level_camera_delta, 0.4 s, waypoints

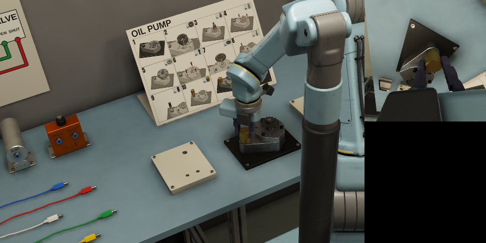R 74 896 1070, 0 100 1, -88 0 47, 29. Camera 972, -7 61 79, 99 12 0

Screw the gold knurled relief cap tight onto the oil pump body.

R491501493500598500471
